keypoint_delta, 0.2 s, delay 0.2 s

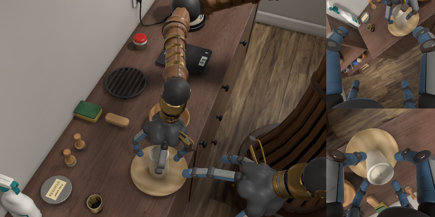R -15 1045 616, -18 97 -15, -98 -17 5, 100, tips 0 -60 178, 59 0 179, 0 60 178, -60 0 178. L 139 860 387, -64 74 20, 30 0 95, 195, tips 0 110 179, 110 0 179, 0 -110 179, -110 0 179. Camera 1981, 0 79 61, 100 0 0

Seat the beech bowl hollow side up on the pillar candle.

R507436509495500499504501499t500500501i500500500m500500500r501500500 L500500500500500500500499500
